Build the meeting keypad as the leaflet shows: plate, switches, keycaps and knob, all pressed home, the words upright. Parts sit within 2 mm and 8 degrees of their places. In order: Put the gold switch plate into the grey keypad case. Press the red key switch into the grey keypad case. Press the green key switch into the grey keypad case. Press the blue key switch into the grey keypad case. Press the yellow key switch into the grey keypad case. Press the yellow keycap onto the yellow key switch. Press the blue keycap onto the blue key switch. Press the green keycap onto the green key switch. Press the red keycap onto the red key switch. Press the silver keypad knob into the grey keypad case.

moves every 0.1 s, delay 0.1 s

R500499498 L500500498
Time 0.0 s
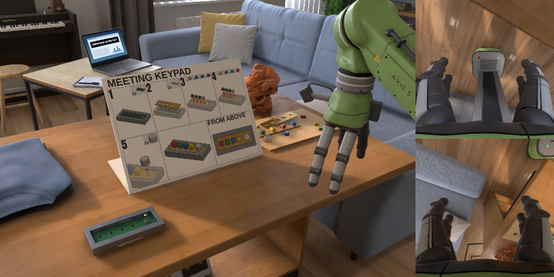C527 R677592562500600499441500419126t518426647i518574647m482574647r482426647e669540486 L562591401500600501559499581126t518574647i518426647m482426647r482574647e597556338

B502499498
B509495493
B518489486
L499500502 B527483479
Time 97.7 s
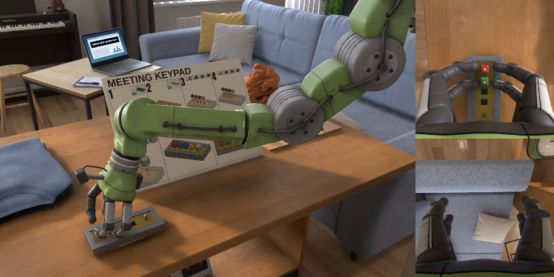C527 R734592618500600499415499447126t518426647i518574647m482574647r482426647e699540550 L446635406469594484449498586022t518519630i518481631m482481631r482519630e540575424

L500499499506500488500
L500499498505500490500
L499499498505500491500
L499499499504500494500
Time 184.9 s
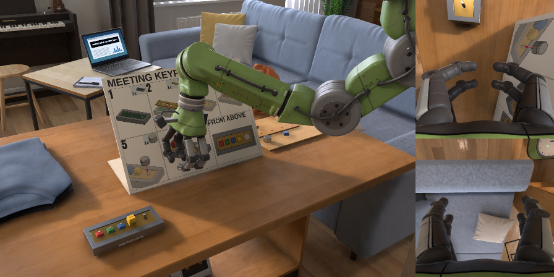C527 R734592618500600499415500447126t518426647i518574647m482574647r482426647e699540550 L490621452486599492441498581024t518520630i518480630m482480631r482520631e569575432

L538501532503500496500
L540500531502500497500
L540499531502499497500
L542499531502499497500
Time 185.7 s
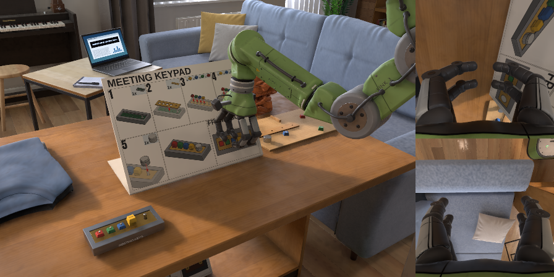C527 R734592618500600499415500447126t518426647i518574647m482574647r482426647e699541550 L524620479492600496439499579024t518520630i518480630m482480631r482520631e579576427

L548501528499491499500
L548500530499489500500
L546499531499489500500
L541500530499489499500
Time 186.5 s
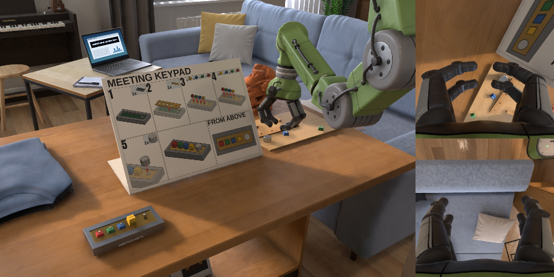C527 R734592618500600499415500447126t518426647i518574647m482574647r482426647e698540550 L555620505494599489416501554024t518520630i518480630m482480631r482520631e576574438

Re500499500 L515501526498481501500e497490529
L513502524498481501500
Re500500501 L513501523499481501500e499491527
L511503520499481501500
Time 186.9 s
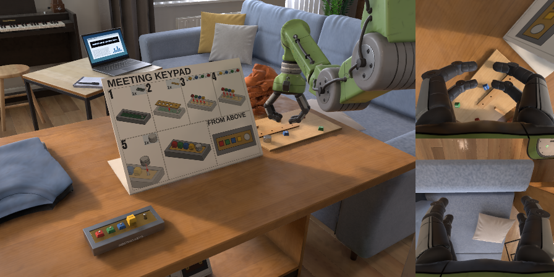C527 R734592618500600499415500447126t518426647i518574647m482574647r482426647e699541550 L561621516496598483404501528024t518520630i518480630m482480631r482520631e575570450

L511506518498481501500
L510514516498481500500
L509521515498482500500
L506524513499485501500
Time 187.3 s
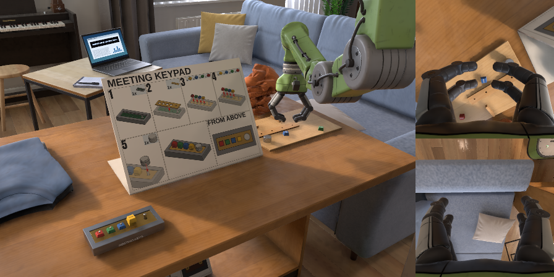C527 R734592618500600499415500447126t518426647i518574647m482574647r482426647e699541550 L566627523500598478400500501024t518520630i518480630m482480631r482520631e574572460

L504523511500488501500
L502520507
L500515504501498500500
L499508502
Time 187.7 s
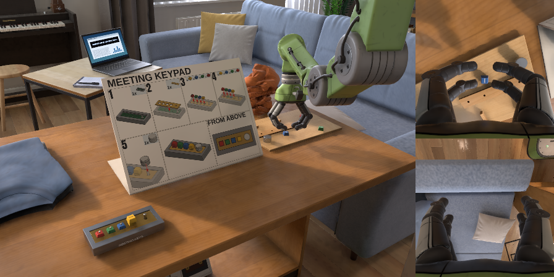C527 R734592618500600499415500447126t518426647i518574647m482574647r482426647e699541550 L567635527501597477401499490024t518520630i518480630m482480631r482520631e574575464

hold
hold
L500500498
hold
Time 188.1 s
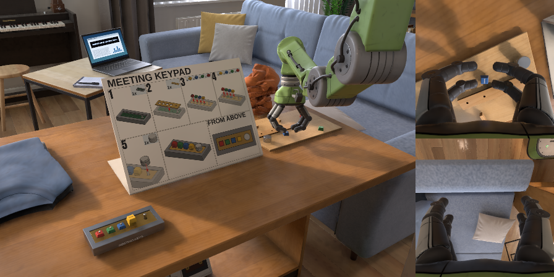C527 R734592618500600499415499447126t518426647i518574647m482574647r482426647e699541550 L567636528501598478401499490024t518520630i518480630m482480631r482520631e574575464

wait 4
L499498498
hold
hold
hold
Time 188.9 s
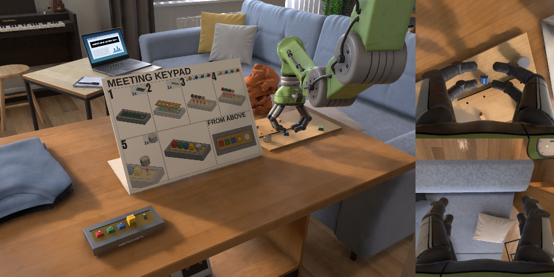C527 R734592618500600499415499447126t518426647i518574647m482574647r482426647e699541550 L567636527501598478401499490024t518520630i518480630m482480631r482520631e574575464

L500500499
L500501500
L500502500
L499502500
L499502501
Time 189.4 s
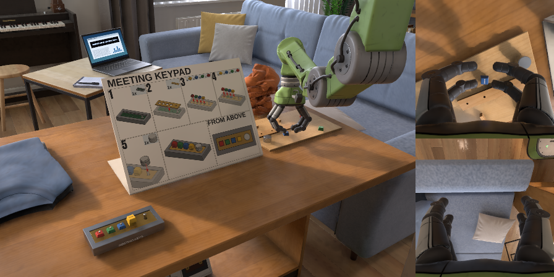C527 R734592618500600499415499447126t518426647i518574647m482574647r482426647e699541550 L567637528501598478401499490024t518520630i518480630m482480631r482520631e574576464

L499503501
L500504500
L500505499
L500504499
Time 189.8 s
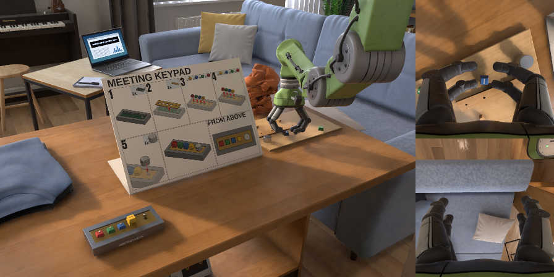C527 R734592618500600499415499447126t518426647i518574647m482574647r482426647e699541550 L567639528501597478400499490024t518520630i518480630m482480631r482520631e574576465

L501503499
L501502499
L500501499
hold
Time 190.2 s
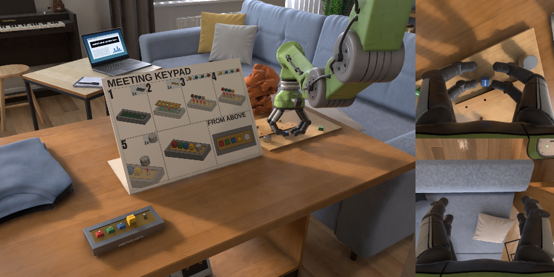C527 R734592618500600499415499447126t518426647i518574647m482574647r482426647e699541550 L567640528501598478401499490024t518520630i518480630m482480631r482520631e574576465

hold
L499499498t500496500i500503500m500503500r500497500
L499499497t500493500i500505500m500505500r500495500
Lt500494500m500505500
Li500505500m500505500r500495500
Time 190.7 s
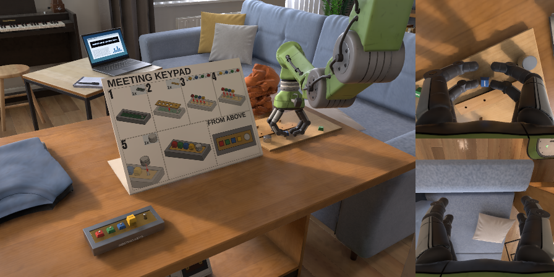C527 R734592618500600499415499447126t518426647i518574647m482574647r482426647e699541550 L567640528501598478401499490014t518514630i518484630m482484631r482516631e574576465

Lt500498500i500505500m500505500r500495500
Lt500498500i500505500m500505500r500495500
Lt500497500i500505500m500501500r500499500
Lt500497500i500505500m500500499r500500499
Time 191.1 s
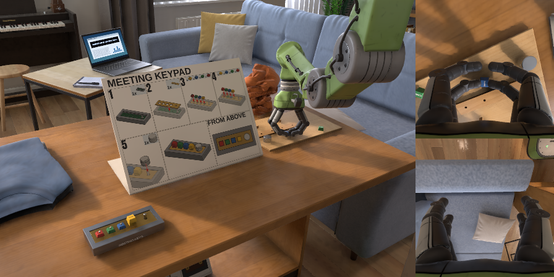C527 R734592618500600499415499447126t518426647i518574647m482574647r482426647e699541550 L567640528501598478401499490007t518512631i518489630m482486631r482514631e574576465

Lt500496500i500505500r500500499
Lt500496500i500505500
Lt500496500
Lt500496500
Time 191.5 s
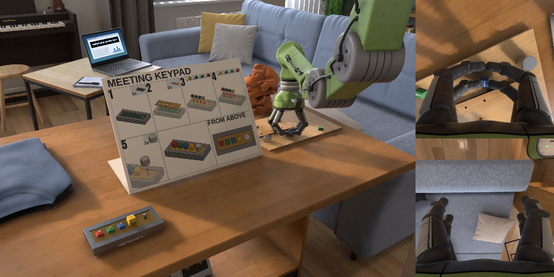C527 R734592618500600499415499447126t518426647i518574647m482574647r482426647e699541550 L567640528501598478401499490000t518507631i518494631m482486631r482514631e574576465

Lt500500499i500502499m500502499r500498499
Lt500499498i500505497m500505498r500495498
Lt500498497i500507496m500507497r500493497
Li500506496m500506497
Lt500497498
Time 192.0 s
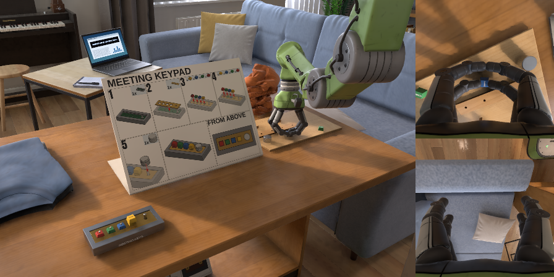C527 R734592618500600499415499447126t518426647i518574647m482574647r482426647e699541550 L567640528501598478401499490000t518508630i518495630m482486630r482513630e574576465

Lm500506497
Li500505497
hold
hold
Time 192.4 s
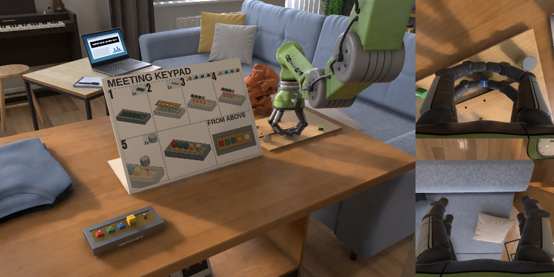C527 R734592618500600499415499447126t518426647i518574647m482574647r482426647e699541550 L567640528501598478401499490000t518507630i518496630m482487630r482513630e574576465

hold
Re501498501 Le500505502
hold
Re500498502 Le500508502
L500493498
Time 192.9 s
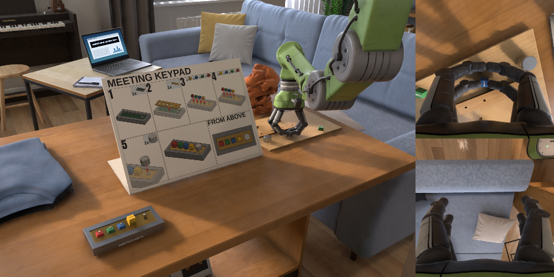C527 R734592618500600499415499447126t518426647i518574647m482574647r482426647e699541550 L567640528501598478401499490000t518507630i518496630m482487630r482513630e574579465

L500483497
L499476494500503500500
L498474491501507499500
L497476489501512499500
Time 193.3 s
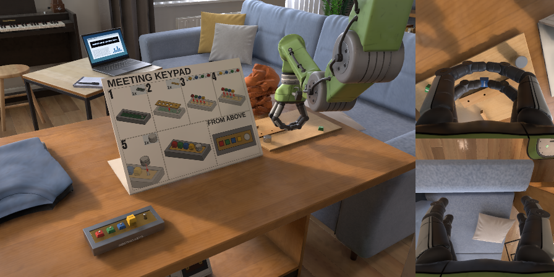C527 R734592618500600499415499447126t518426647i518574647m482574647r482426647e699541550 L566632526501598479400500495000t518507630i518496630m482487630r482513630e574578462

L495480489502516499500e501496491
L494484488502518499500
L494486486502519499500
L494489484502519499500
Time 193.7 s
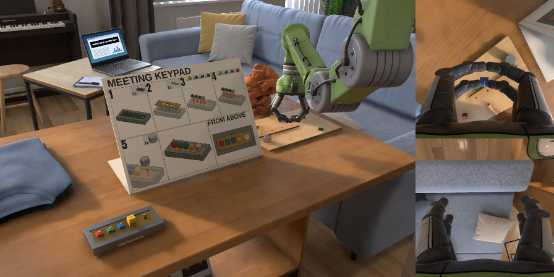C527 R734592618500600499415499447126t518426647i518574647m482574647r482426647e699541550 L564624522497599483402501520000t518507630i518496630m482487630r482513630e575576456

L493492484502519499500
L492494483502518499500
L492496483502518499500
L492497481502518499500
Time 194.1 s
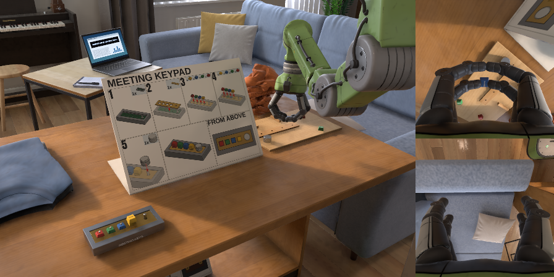C527 R734592618500600499415499447126t518426647i518574647m482574647r482426647e699541550 L561621515495599488411501545000t518507630i518496630m482487630r482513630e575576448

L491497479502518499500
L490498477502519499500
L488498477502519499500
L486499476502518499500
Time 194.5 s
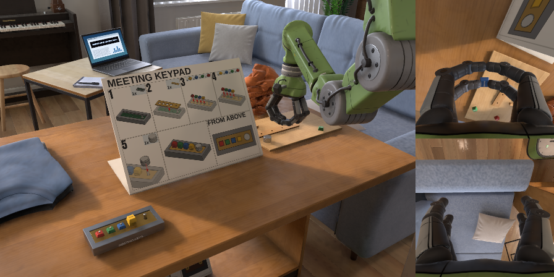C527 R734592618500600499415499447126t518426647i518574647m482574647r482426647e699541550 L557620506494600493427500568000t518507630i518496630m482487630r482513630e576576437

L484500475502517499500
L479501473502512499500
L473500472501506500500
L465500471
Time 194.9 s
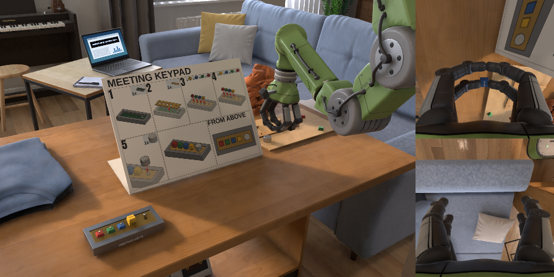C527 R734592618500600499415499447126t518426647i518574647m482574647r482426647e699541550 L549621496494600497440499580000t518507630i518496630m482487630r482513630e578576428

L458500470
L454500469
L452500469
L453499470
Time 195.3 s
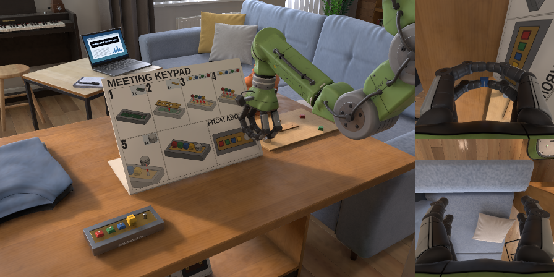C527 R734592618500600499415499447126t518426647i518574647m482574647r482426647e699541550 L531621483495600497440499580000t518507630i518496630m482487630r482513630e580575426

L455499471499500502500
L457500472498500503500
L458500471
L458500469498500503500
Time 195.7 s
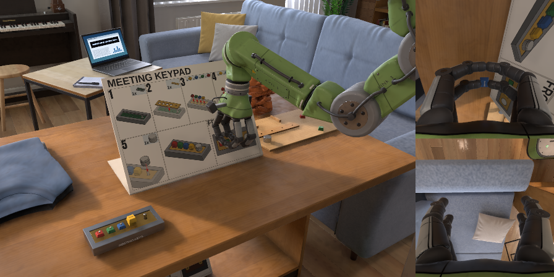C527 R734592618500600499415499447126t518426647i518574647m482574647r482426647e699541550 L513621471493600496440499580000t518507630i518496630m482487630r482513630e577574429

L457500468
L458501468499501503500
L459500468499501503500
L461500466498501503500
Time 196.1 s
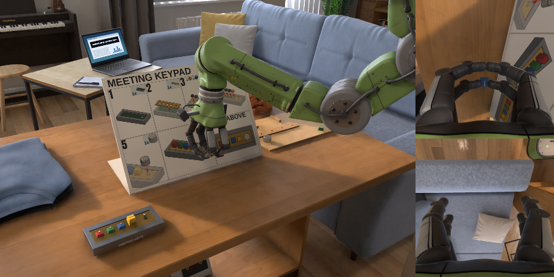C527 R734592618500600499415499447126t518426647i518574647m482574647r482426647e699541550 L495621458490599495442498581000t518507630i518496630m482487630r482513630e571574432

L463500464
L464501462498500503500
Re501499500 L464502461498501503500e479505499
L464503461498501503500
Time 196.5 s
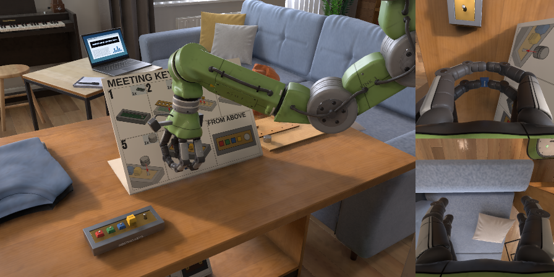C527 R734592618500600499415499447126t518426647i518574647m482574647r482426647e699540550 L481621442487599493443498582000t518507630i518496630m482487630r482513630e562575432

L464504462498501503500
L465506462498501504500
L466508461
L466510461498500503500
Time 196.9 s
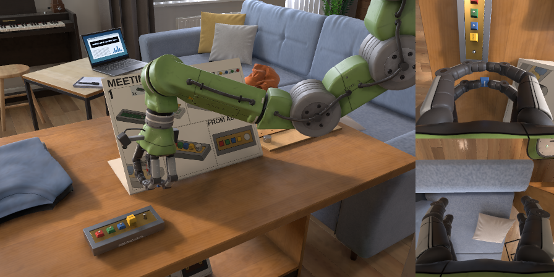C527 R734592618500600499415499447126t518426647i518574647m482574647r482426647e699540550 L466624426484598491444498583000t518507630i518496630m482487630r482513630e552575429

L466511465498501503500
L470514470498501503500
L475517475t500497498m500506497
L482516482
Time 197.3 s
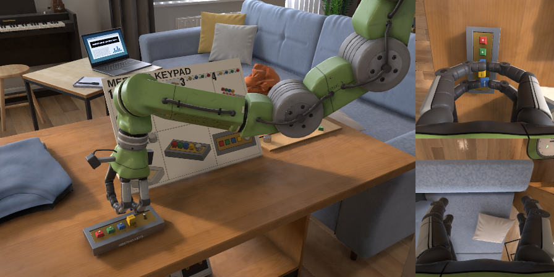C527 R734592617500600499415499447126t518426647i518574647m482574647r482426647e699540550 L454630413481598489445499583000t518507630i518496630m482487630r482513630e542573426

L488513488
L494508493
hold
hold
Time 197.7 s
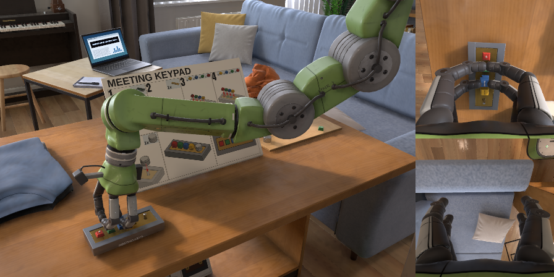C527 R734592617500600499415500447126t518426647i518574647m482574647r482426647e699540550 L451634409481597489445499583000t518507630i518496630m482487630r482513630e539573424

hold
hold
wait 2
L500501499
hold
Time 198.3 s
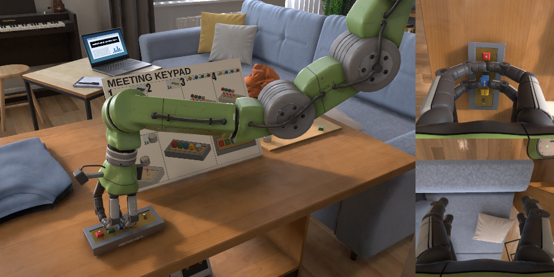C527 R734592618500600499415500447126t518426647i518574647m482574647r482426647e699540550 L451634409480597489445498583000t518507630i518496630m482487630r482513630e539573424

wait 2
L499500500
hold
L499500501
hold
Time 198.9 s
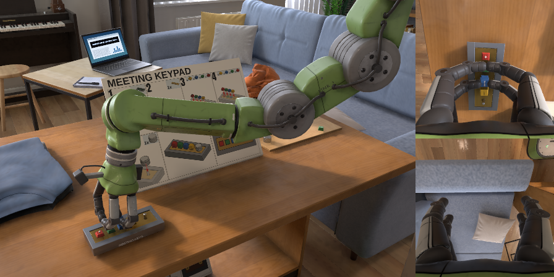C527 R734592618500600499415500447126t518426647i518574647m482574647r482426647e699540550 L451634410480597489445498583000t518507630i518496630m482487630r482513630e539573425

hold
L500501499
hold
hold
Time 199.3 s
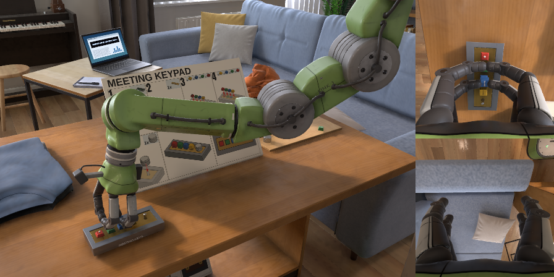C527 R734592618500600499415500447126t518426647i518574647m482574647r482426647e699540550 L451634410480597489445498583000t518507630i518496630m482487630r482513630e539573425

hold
hold
hold
L500500498
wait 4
L500501499
hold
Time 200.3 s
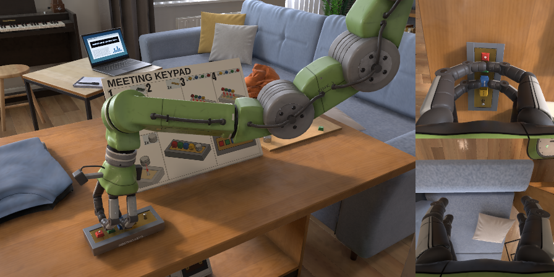C527 R734592618500600499415500447126t518426647i518574647m482574647r482426647e699540550 L450634410480597489445498583000t518507630i518496630m482487630r482513630e539573424

L500501499
L500502499
hold
hold
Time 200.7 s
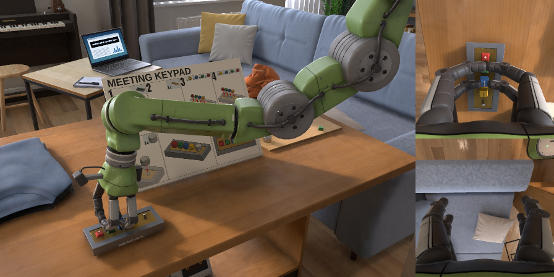C527 R734592618500600499415499447126t518426647i518574647m482574647r482426647e699540550 L450635410480597489445498583000t518507630i518496630m482487630r482513630e539573424

L500501499
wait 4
Lt500495498i500508496m500508496r500492496
L500502499t500495497i500508495m500509495r500491495
hold
L500502499i500508495
L500503499
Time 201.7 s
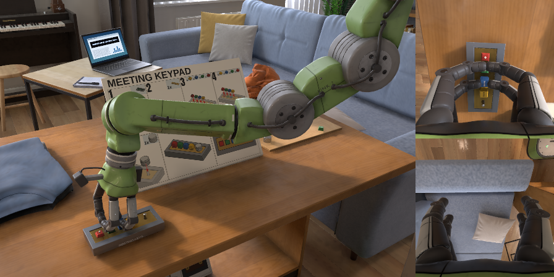C527 R734592618500600499415499447126t518426647i518574647m482574647r482426647e699540550 L451635410480597489445498583000t518507630i518496630m482487630r482513630e539573424

hold
L500504499
L500505499
hold
L501506498m500510496
L501507498
L501508497500500500500
hold
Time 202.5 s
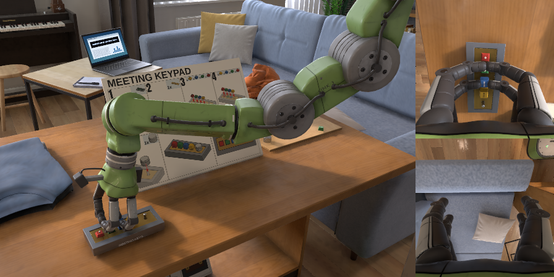C527 R734592618500600499415499447126t518426647i518574647m482574647r482426647e699540550 L450635410480597489445498583000t518507630i518496630m482486629r482513629e539574424

L502509497r500491497
Lm500509497
L502509498
L502509498
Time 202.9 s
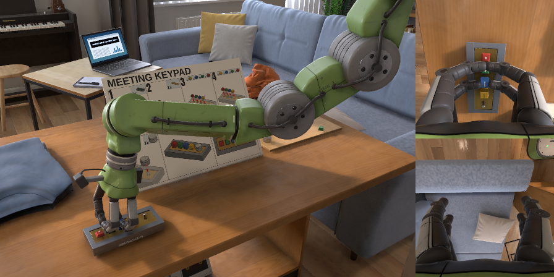C527 R734592618500600499415499447126t518426647i518574647m482574647r482426647e699540550 L451635410480597489445498583000t518507630i518496630m482487629r482514629e539574424

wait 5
L502507498t500497498i500506496m500508498r500492498
L501504499t500503500i500497499m500502500r500497500
L501502499t500511502i500488500m500495501r500504501
L500501499t500512501i500484501m500493502r500506502
L500500499m500492502r500507502
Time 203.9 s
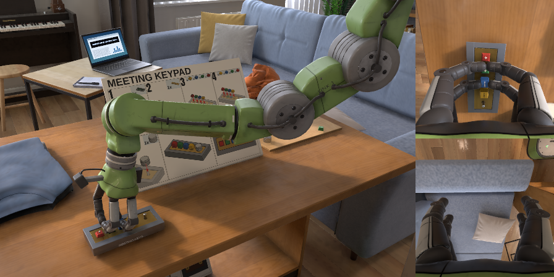C527 R734592618500600499415500447126t518426647i518574647m482574647r482426647e699540550 L451635410480598489445498583007t518513631i518490629m482485629r482515629e539574424

L500498499i500493501m500496501r500505501
L500498498r500502500
hold
L500498498
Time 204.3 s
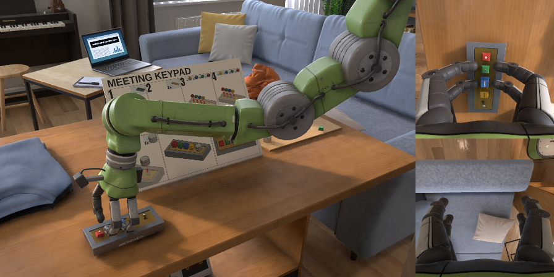C527 R734592618500600499415499447126t518426647i518574647m482574647r482426647e699540550 L451635409480597489445498583024t518520631i518480631m482480631r482520631e539574424

L500497499
L500496499
L499494499
L499491499
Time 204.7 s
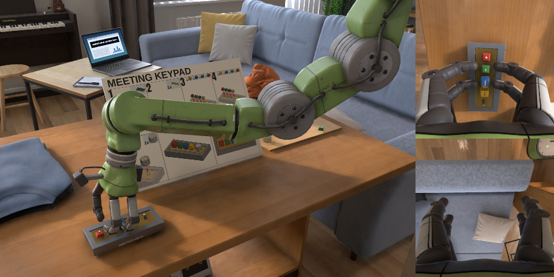C527 R734592617500600499415500447126t518426647i518574647m482574647r482426647e699540550 L451634409480597489445498583024t518520631i518480631m482480631r482520631e539573424

L499490499
L500494499
L500497499
hold
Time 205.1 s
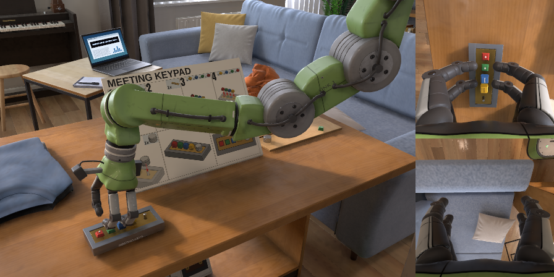C527 R734592618500600499415499447126t518426647i518574647m482574647r482426647e699540550 L451631409480597489445498583024t518520631i518480631m482480631r482520631e539573424

hold
L505494505
L510487511501500499500
L516481518501499499500
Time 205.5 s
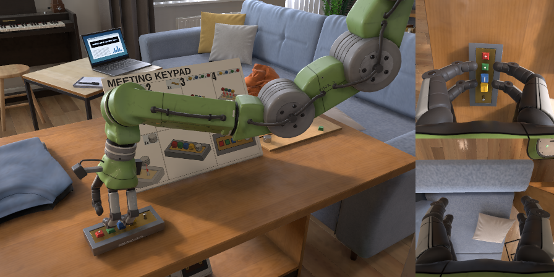C527 R734592617500600499415500447126t518426647i518574647m482574647r482426647e699540550 L452629411480597489445498583024t518520631i518480631m482480631r482520631e541573425

L521480522501499498500
L526486528501499497500
L530493533502499497500
L533497534502499497500
